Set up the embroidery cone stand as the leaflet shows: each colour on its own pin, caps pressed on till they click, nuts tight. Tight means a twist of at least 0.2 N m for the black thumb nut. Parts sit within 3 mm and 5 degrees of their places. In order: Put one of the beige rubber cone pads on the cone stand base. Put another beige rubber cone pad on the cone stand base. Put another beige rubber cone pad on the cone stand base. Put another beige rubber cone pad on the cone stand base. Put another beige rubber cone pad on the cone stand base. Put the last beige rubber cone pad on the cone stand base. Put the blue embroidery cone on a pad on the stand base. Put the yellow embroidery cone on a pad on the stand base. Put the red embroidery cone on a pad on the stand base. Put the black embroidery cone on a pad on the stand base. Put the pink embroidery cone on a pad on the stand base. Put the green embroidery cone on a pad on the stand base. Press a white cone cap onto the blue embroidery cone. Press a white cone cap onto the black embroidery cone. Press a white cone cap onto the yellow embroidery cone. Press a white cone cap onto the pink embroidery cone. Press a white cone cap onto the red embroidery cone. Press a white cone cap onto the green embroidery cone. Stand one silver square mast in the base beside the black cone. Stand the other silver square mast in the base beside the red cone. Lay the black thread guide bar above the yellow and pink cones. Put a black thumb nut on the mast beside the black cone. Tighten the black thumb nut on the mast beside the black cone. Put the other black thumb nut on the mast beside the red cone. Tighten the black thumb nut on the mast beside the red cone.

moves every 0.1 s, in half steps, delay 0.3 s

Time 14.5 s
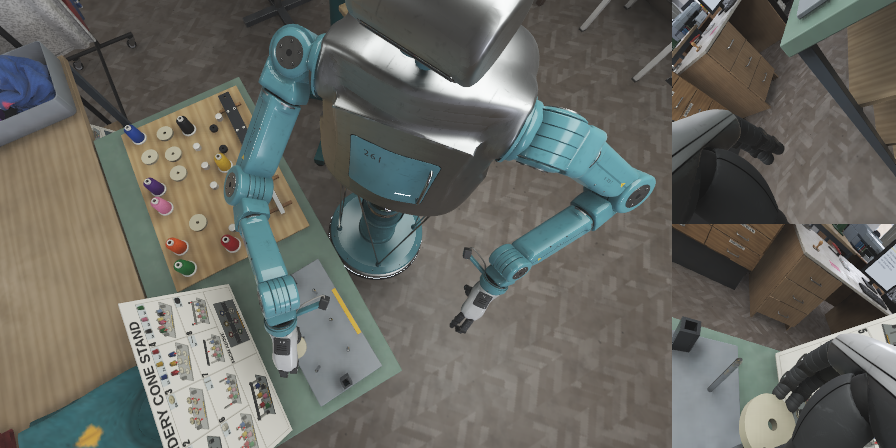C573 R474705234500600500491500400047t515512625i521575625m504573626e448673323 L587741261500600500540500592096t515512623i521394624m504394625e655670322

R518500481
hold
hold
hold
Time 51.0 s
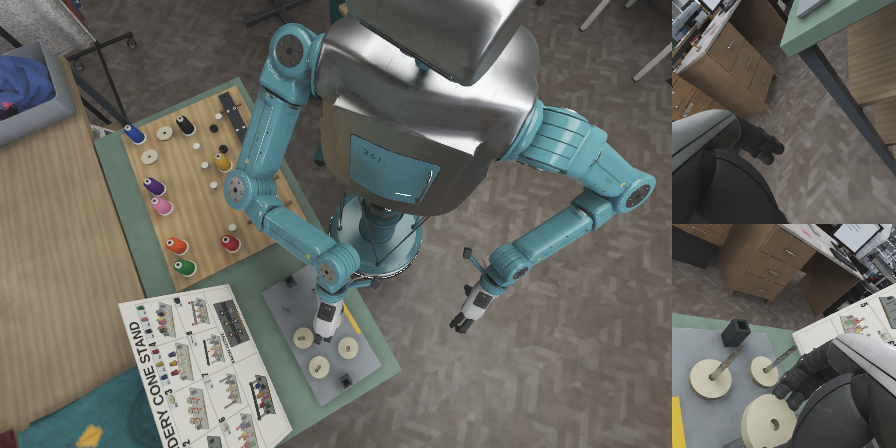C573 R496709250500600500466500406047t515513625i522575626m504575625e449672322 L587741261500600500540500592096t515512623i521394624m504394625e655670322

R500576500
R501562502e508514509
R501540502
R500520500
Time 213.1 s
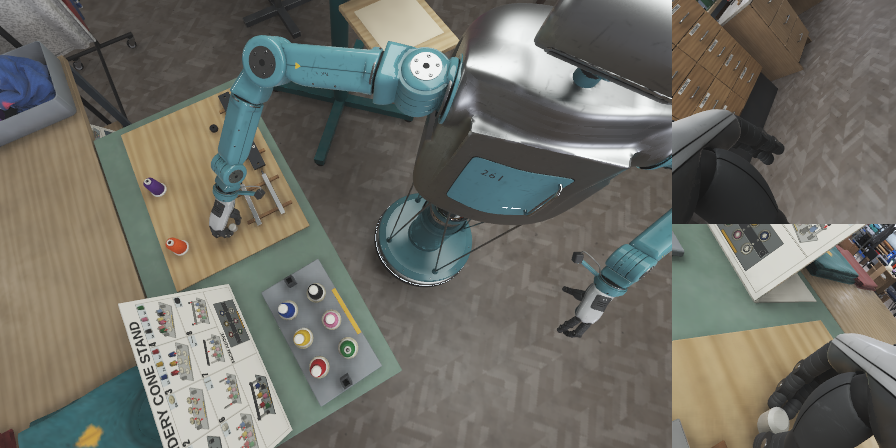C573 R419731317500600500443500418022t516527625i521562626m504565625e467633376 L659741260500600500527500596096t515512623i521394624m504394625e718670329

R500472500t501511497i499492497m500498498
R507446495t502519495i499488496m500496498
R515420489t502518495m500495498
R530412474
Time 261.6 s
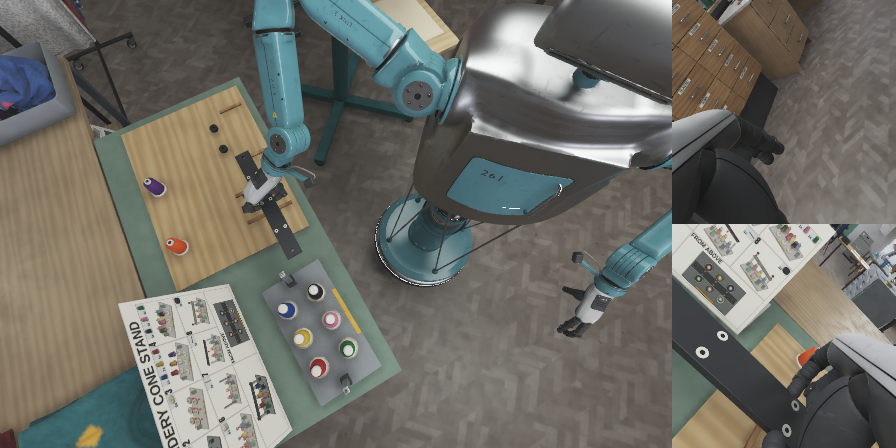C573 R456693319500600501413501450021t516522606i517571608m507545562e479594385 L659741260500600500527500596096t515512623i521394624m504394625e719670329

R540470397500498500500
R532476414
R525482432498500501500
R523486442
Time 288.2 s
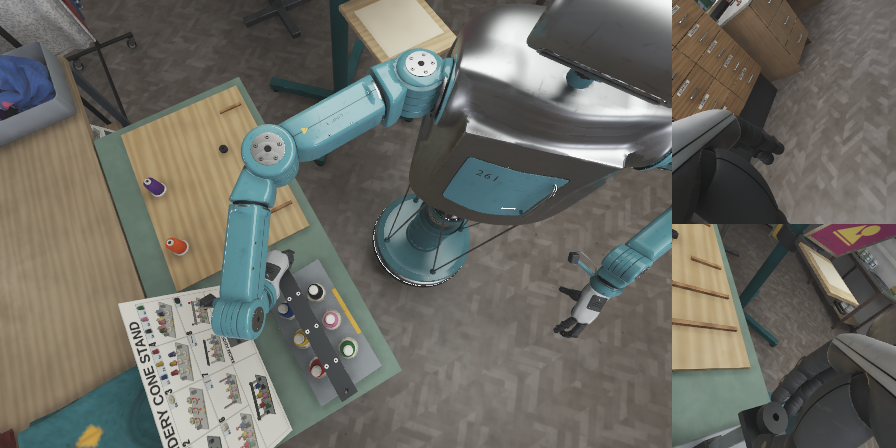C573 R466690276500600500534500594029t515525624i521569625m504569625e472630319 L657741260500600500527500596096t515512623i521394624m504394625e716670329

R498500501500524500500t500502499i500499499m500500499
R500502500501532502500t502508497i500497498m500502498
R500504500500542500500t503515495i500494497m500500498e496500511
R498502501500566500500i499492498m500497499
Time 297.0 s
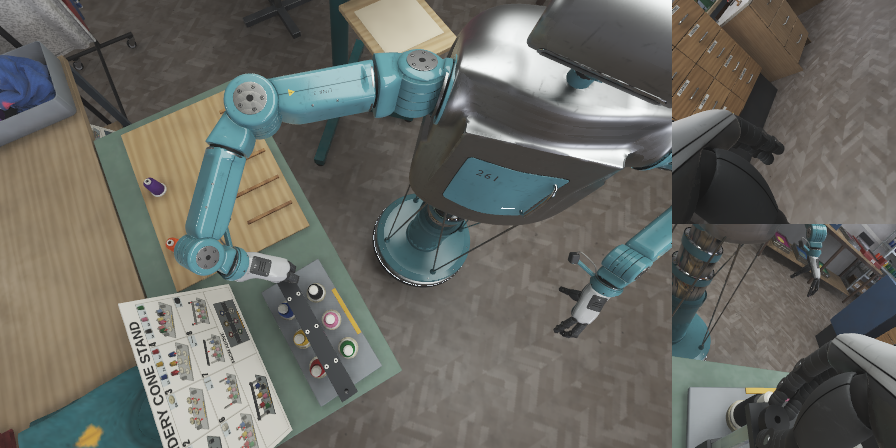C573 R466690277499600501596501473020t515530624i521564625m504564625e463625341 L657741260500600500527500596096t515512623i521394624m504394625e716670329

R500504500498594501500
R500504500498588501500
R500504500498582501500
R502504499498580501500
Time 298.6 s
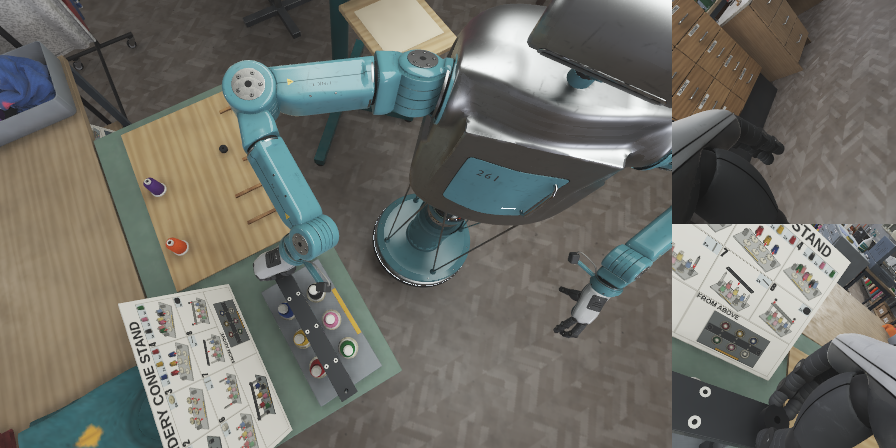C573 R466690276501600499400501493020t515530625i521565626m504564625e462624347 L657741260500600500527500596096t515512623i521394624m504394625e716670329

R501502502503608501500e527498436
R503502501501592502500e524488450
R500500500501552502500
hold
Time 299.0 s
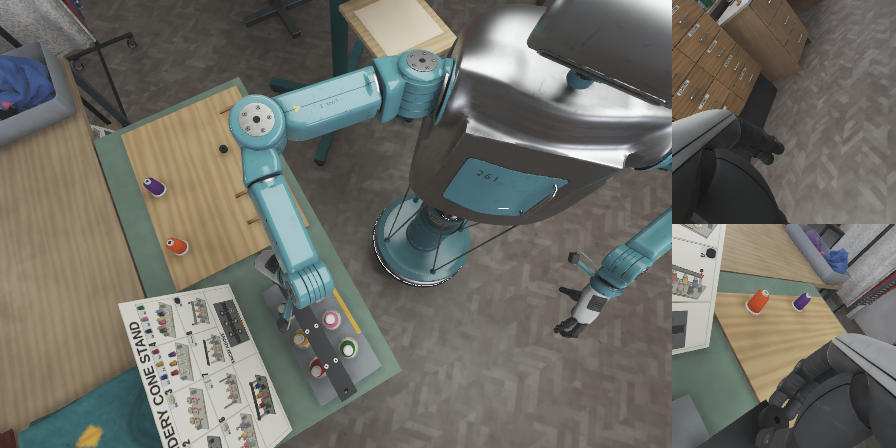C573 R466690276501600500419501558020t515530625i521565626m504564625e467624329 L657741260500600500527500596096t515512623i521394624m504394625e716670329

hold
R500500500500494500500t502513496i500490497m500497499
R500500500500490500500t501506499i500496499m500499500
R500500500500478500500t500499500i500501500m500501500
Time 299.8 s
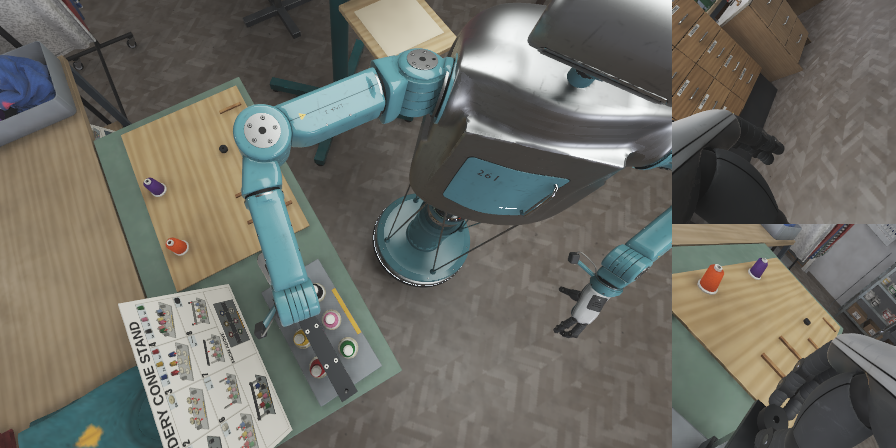C573 R466690277500600500440500580022t515528625i521566626m504565625e470622323 L657741260500600500527500596096t515512623i521394624m504394625e716669329

R501500502500390500500m500502500
R503500501500390500500t500497500i500502500m500501500
R500500500499392498500t500499500
R500500500499392498500i500499500
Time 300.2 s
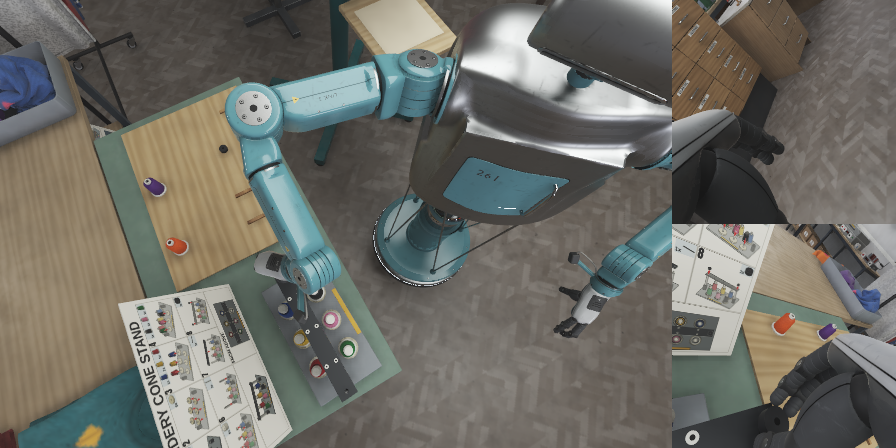C573 R466690276500600500403500525029t515525625i521569626m504569625e466621333 L657741260500600500527500596096t515512623i521394624m504394625e716670329

R500500500500390500500
R500500500500394500500
R499500503499398498500
R497500503499406498500m500501500
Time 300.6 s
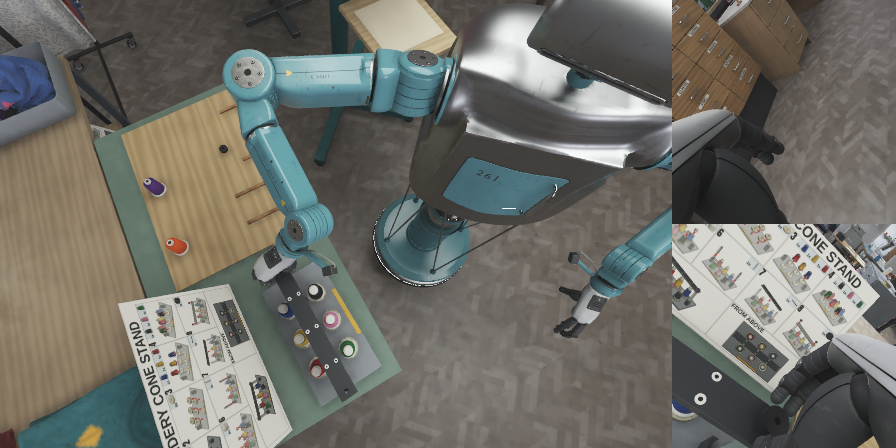C573 R466690277500600501415500448031t515524625i521570626m504569625e462624354 L657741260500600500527500596096t515512623i521394624m504394625e716670329

R496500502499414498500t500501500
R497500499499418498500
R497500499499420498500
R497500499500420500500
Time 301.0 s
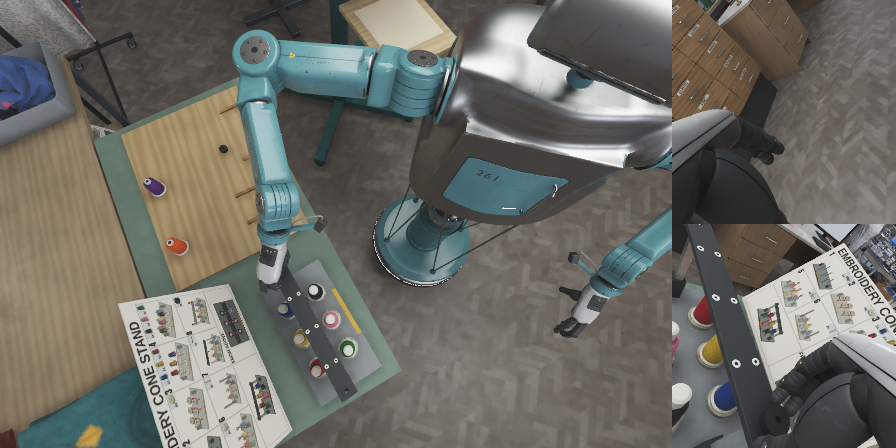C573 R466690277499600501471501404031t515524625i521569626m504569625e463629370 L657741260500600500527500596096t515512623i521394624m504394625e716670329

R498500501500416500500
R500500500500412500500
R500500500499406498500e492482432
R500500500499400498500
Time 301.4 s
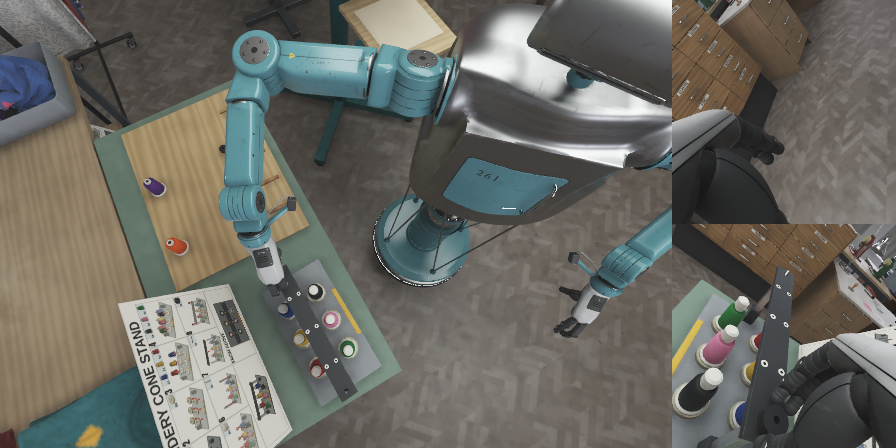C573 R466690277499600501528501404030t515524625i521569626m504570625e463629370 L657741260500600500527500596096t515512623i521394624m504394625e716670329

R499498498500394500500
R500502500500390500500e510486384
R500502500500388500500
R499500498501388502500
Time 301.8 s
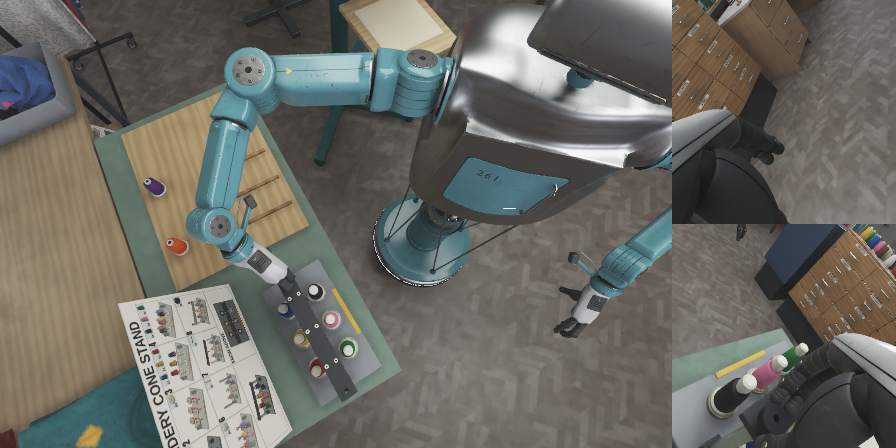C573 R466690277500600500583500445030t515524625i521569626m504570625e462626356 L657741260500600500527500596096t515512623i521394624m504394625e716670329

R500500500503388503500
R500500500503388501500e536498412
R500500500503390501500
R500500500501390502500
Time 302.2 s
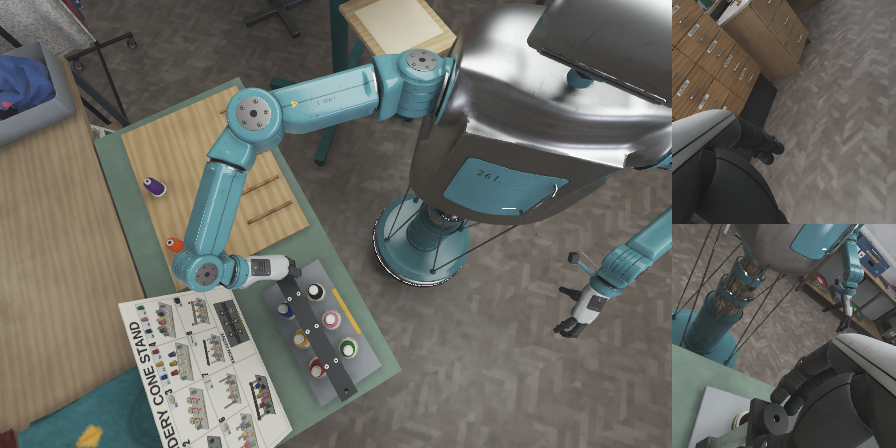C573 R465690277500600499598500522030t515524625i521569626m504570625e465625334 L657741260500600500527500596096t515512623i521394624m504394625e716670329

R498502501502396504500e519484470
R498500501502432504500
hold
hold
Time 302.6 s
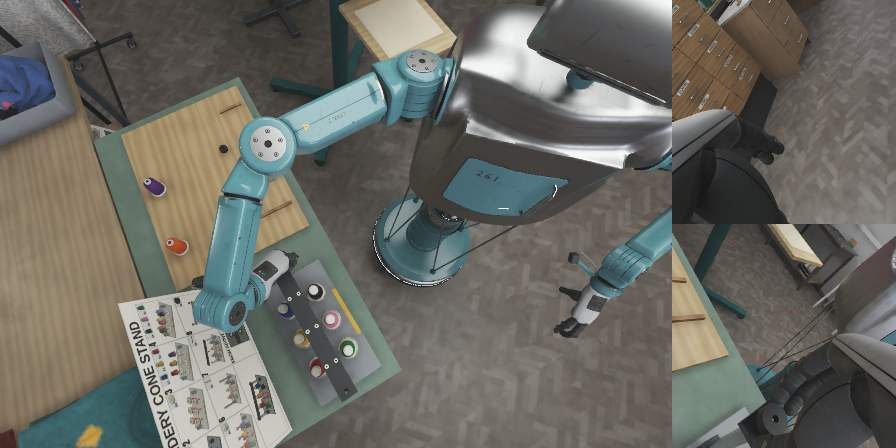C573 R466690277501600499552500585030t515524625i521569626m504570625e471624319 L657741260500600500527500596096t515512623i521394624m504394625e716670329

R498502501500500500500
hold
R500500500
Rt500504500i500496500m500497500
R501500502500504500500t500510500i500490500m500492500
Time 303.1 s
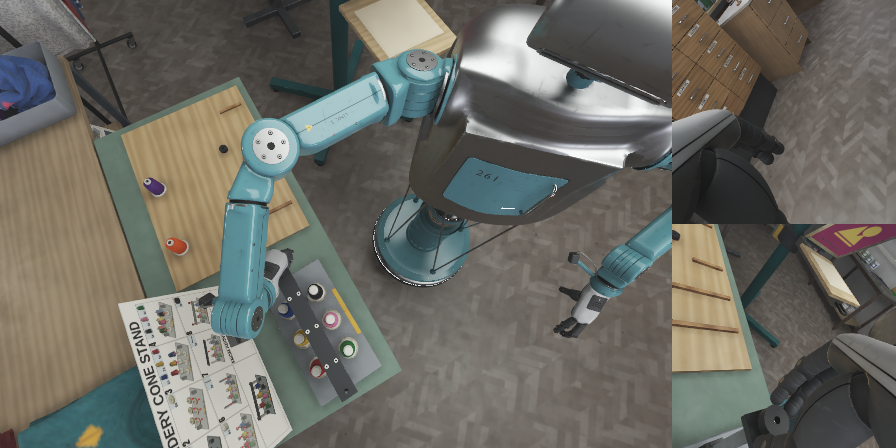C573 R465690277500600500534500594030t515524625i521569626m504570625e473622317 L657741260500600500527500596096t515512623i521394624m504394625e716670329

R503500501500510500500t500509500i500493500m500488500
R503500501500518500500t500501499i500498499m500496500
R500502500500524500500t501507497i499495498m500501499
R500504500500532500500t502513496i499493497
R500502500500540500500m500500499
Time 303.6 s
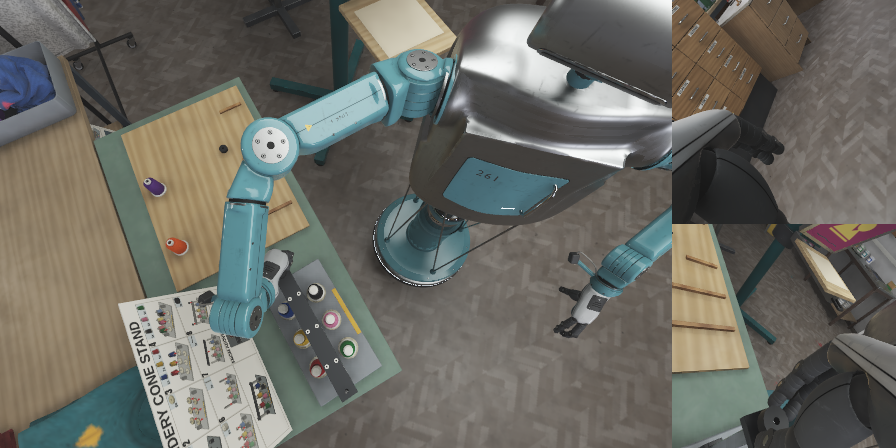C573 R466690277500600500537500593021t515528625i521564626m504564626e472623318 L657741260500600500527500596096t515512623i521394624m504394625e716670329

R500502500500566500500i500492498m500498499
R501502502500592500500e478508540
R501502502500606500500t502512497i500491498m501497499
R501502502500608500500t503514496i499490497e468496577
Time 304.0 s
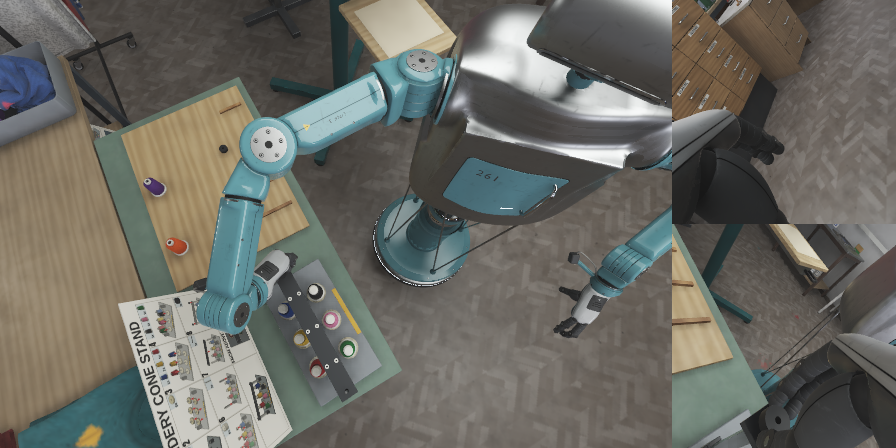C573 R466690277500600500562500579020t514529624i521564625m504565625e472624319 L657741260500600500527500596096t515512623i521394624m504394625e716670329

R499502503498608501500t503516496i499489497m500496499
R501502502498608501500
R501500502497608499500
R500502500497608499500t504516495
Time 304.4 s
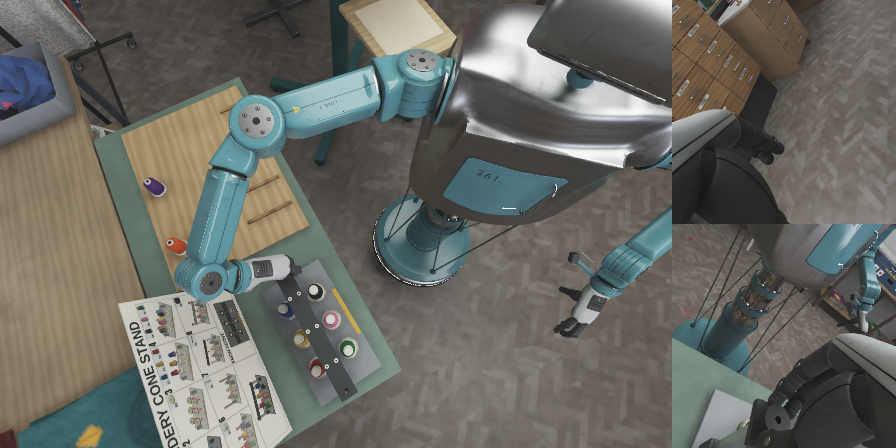C573 R466690277499600501599501515020t514529624i522564626m504565625e466625330 L657741260500600500527500596096t515512623i521394624m504394625e716670329

R500502500498606501500
R500502500500604500500
R500502500498596501500
R502502499498588501500
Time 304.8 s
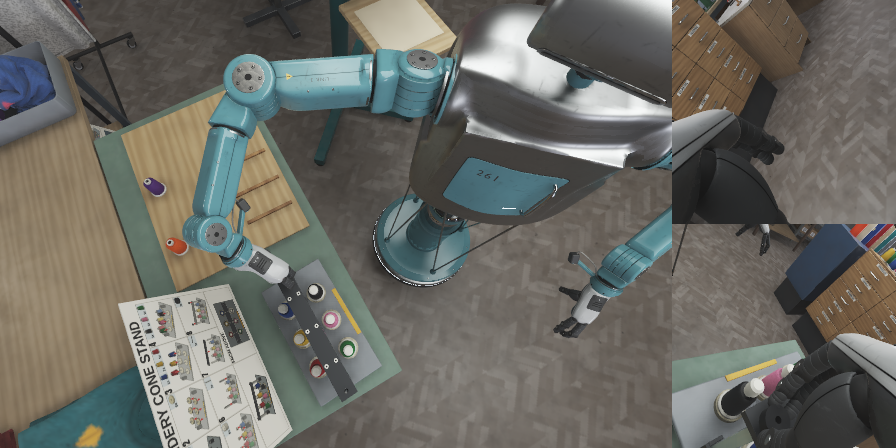C573 R466690277499600501580501440019t514530624i522564626m504564625e462626353 L657741260500600500527500596096t515512623i521394624m504394625e716670329

R502502499498582501500
R502502499498580501500
R502502499498580501500
R500504500500584500500
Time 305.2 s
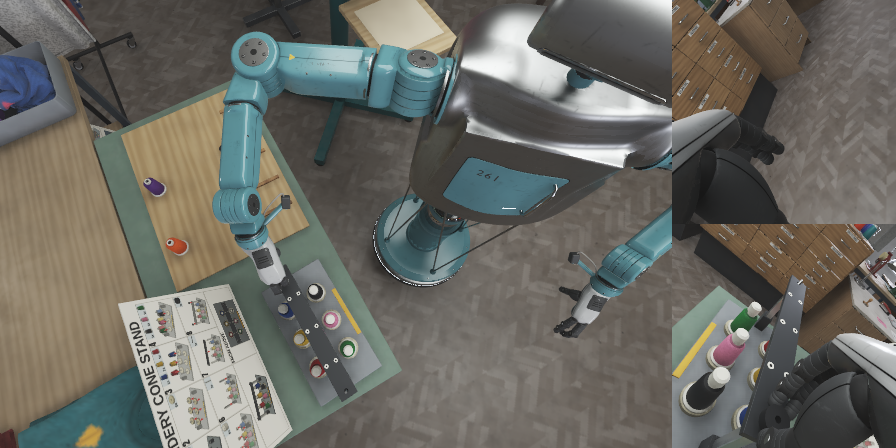C573 R466690277500600501524501403019t515530624i522564626m504564625e463629369 L657741260500600500527500596096t515512623i521394624m504394625e716670329

R499502498500588500500
R499502498500592500500
R499502498500600500500e491478430 Le500500500
R500502500500606500500
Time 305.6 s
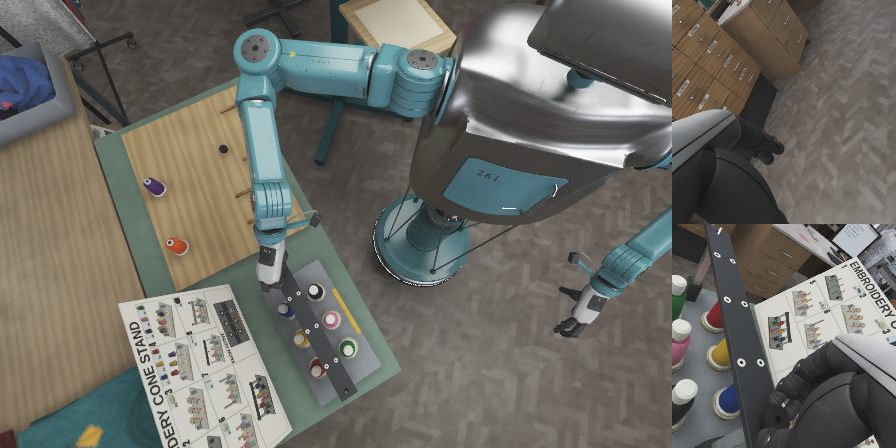C573 R466690277500600501466501406019t515530624i522564626m504564625e463630371 L657741260500600500527500596096t515512623i521394624m504394625e716670329

R498502501501608502500
R498502501501610502500e509476387
R498502501503610501500
R498502501503608501500e524486396
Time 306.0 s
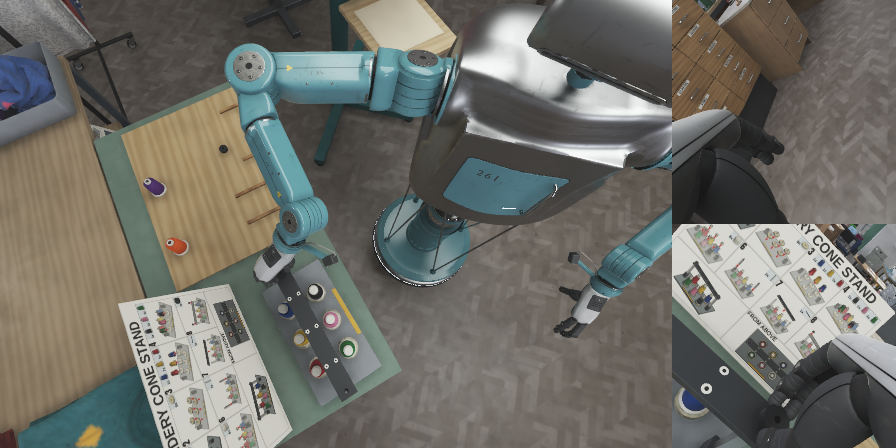C573 R466690277501600499412500453019t515530624i522564626m504564625e462626358 L657741260500600500527500596096t515512623i521394624m504394625e716670329

R500502500502608499500
R501502502500608500500
R501502502500608500500e525506437
R501502502502594499500e523494448
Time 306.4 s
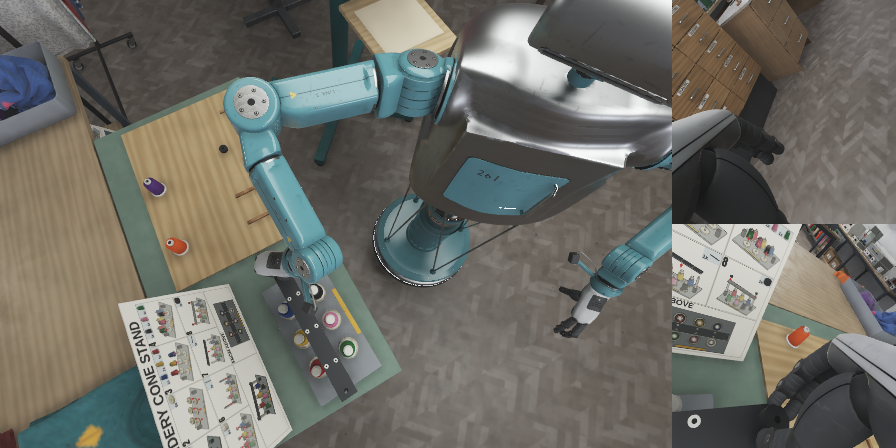C573 R466690277500600500405500530019t515530624i522564626m504564625e464622337 L657741260500600500527500596096t515512623i521394624m504394625e716670329

R500502500502556499500i499488496
hold
hold
R500502500500494500500t502514496i499489497
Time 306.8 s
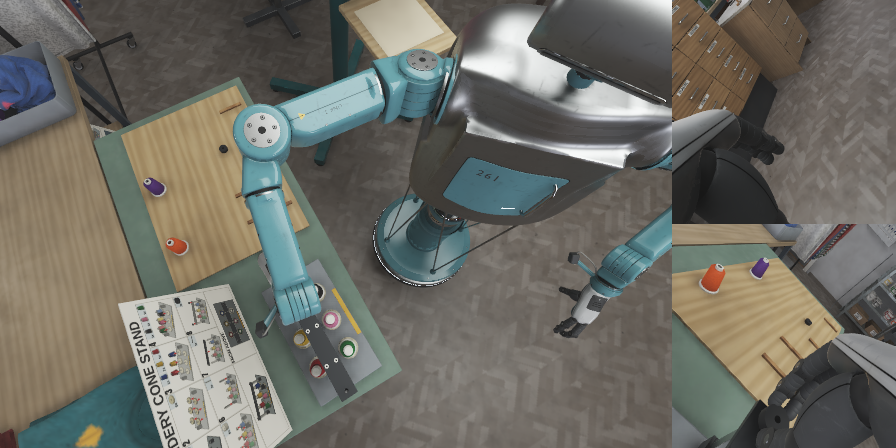C573 R466690277500600500447500585019t515530624i522564626m504564625e469622323 L657741260500600500527500596096t515512623i521394624m504394625e716670329

R499502498500490500500t501506499i499495499m500499500
R500502500500478500500t500499500i500501500m500501500
R498500501500462500500
R498500501499432498500t500499500i500501500m500502500
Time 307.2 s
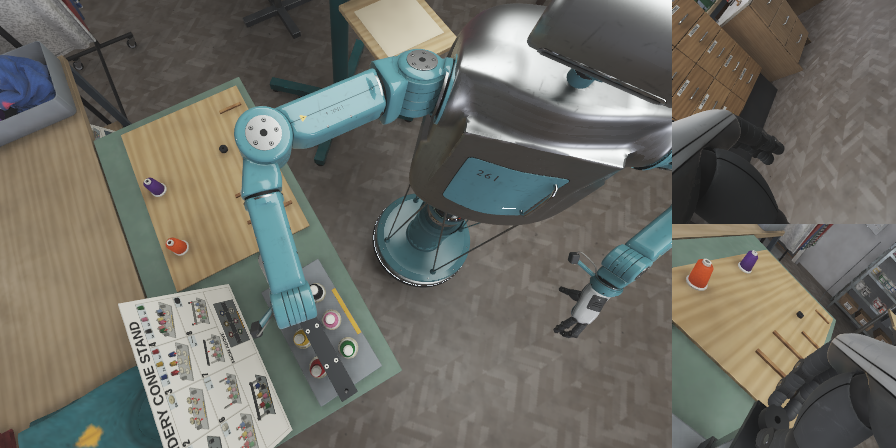C573 R466690277500600501448499586019t515530624i522564626m504564625e470622322 L657741260500600500527500596096t515512623i521394624m504394625e716670329

R499500498499406498500t499498500i500502500m500503500e479488551
R502500499500392500500t499497500i500504500m500504500
R503500501500390500500t499497500m500503500e475496578
R503500501499390498500m500501500
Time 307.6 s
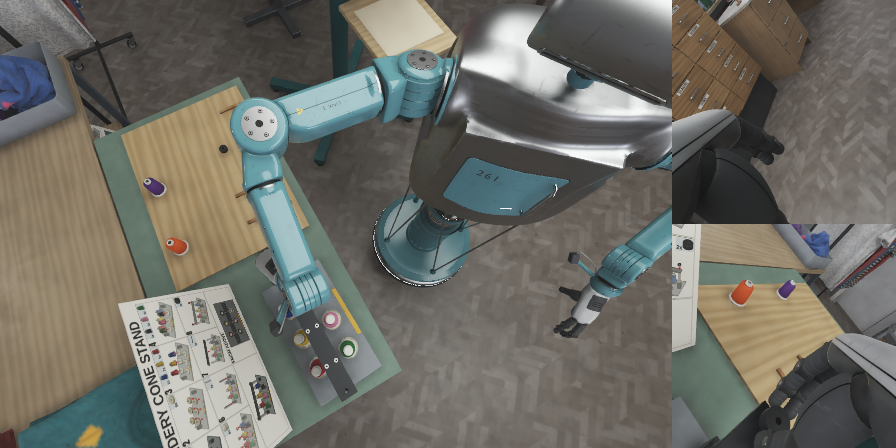C573 R466690277500600500421500561023t516527625i522566626m504566625e468622326 L657741260500600500527500596096t515512623i521394624m504394625e716670329

R503500501499390498500
R501502502500390500500
R501500502500392500500m501500500
R499498503497394499500
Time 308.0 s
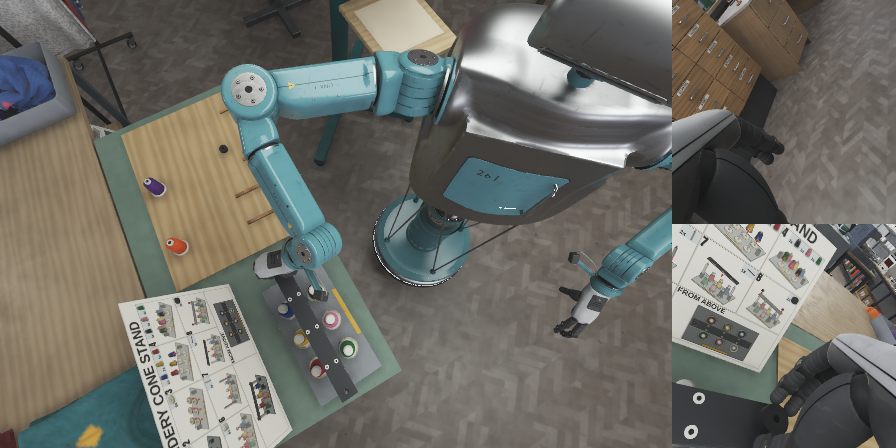C573 R466690277500600501401500485030t515525625i522569626m504569625e463621342 L657741260500600500527500596096t515512623i521394624m504394625e716669329

R498498501497398499500m500501500
R496500502499406498500
R497500499499414498500
R497500499499418498500
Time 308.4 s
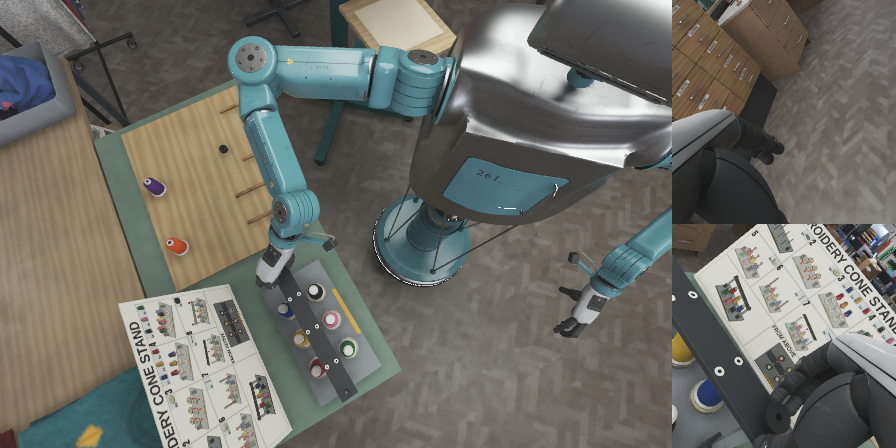C573 R467690277499600501441500419030t515524625i522570626m504569625e462627364 L657741260500600500527500596096t515512623i521394624m504394625e716670329

R496500500499420498500
R496500500499420498500
R497500499500416500500
R500500500500412500500
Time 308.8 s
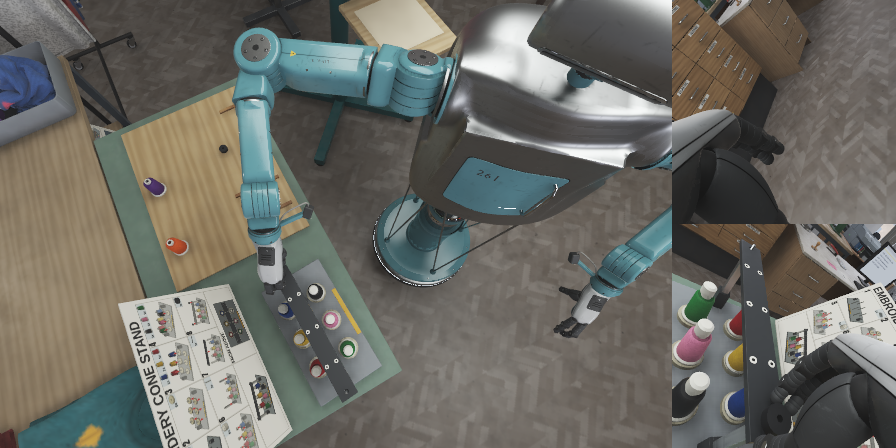C573 R466690278499600501500501400030t515524625i522570626m504570625e463630372 L657741260500600500527500596096t515512623i521394624m504394625e716670329

R502498499500406500500
R502498499499400498500
R500500500499394498500
R499500498500390500500
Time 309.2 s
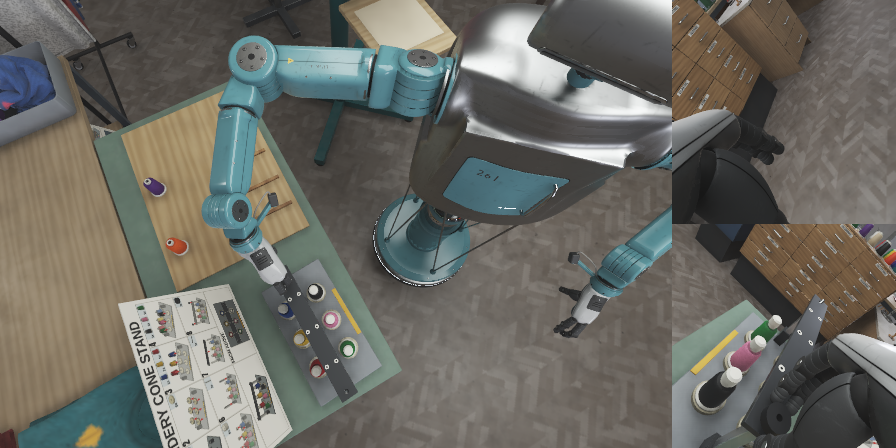C573 R466690278499600501558501418030t515524625i522570626m504570625e462628365 L657741260500600500527500596096t515512623i521394624m504394625e716670329

R499500498501388502500e519490385
R500500500503388501500
R500498500503388501500
R500502500503390501500e536496417
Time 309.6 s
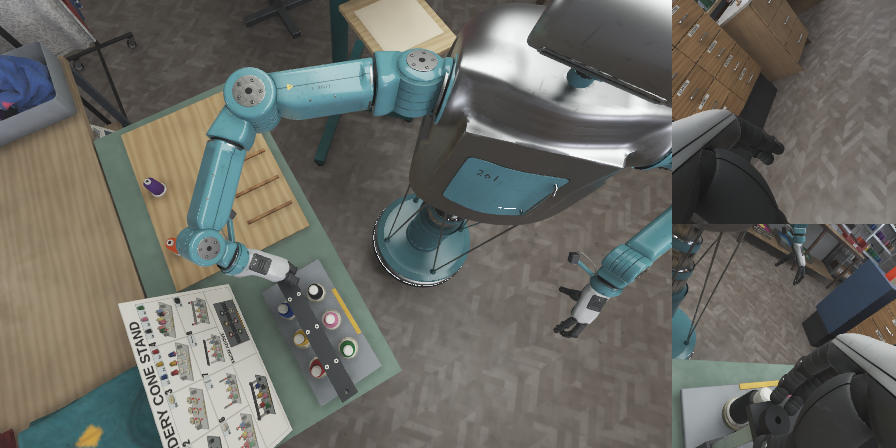C573 R466690277500600499598500482030t515524625i522570626m504570625e462626346 L657741260500600500527500596096t515512623i521394624m504394625e716670329

R500502500501390502500
R500500500502388504500e528484449
R500500500502396504500
R497500499501434502500
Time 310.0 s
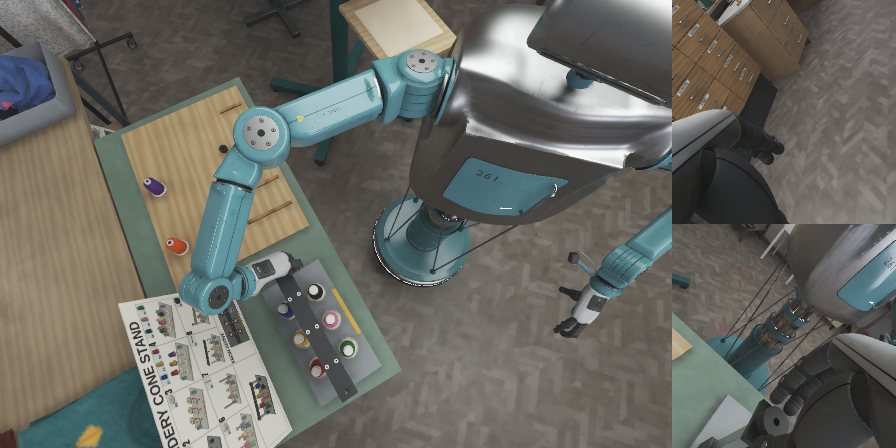C573 R466690277501600499581500558030t515524625i522570626m504570625e468626325 L657741260500600500527500596096t515512623i521394624m504394625e716670329

R497500499501474502500
hold
hold
R498500501500504500500t500504500i500495500m500497500
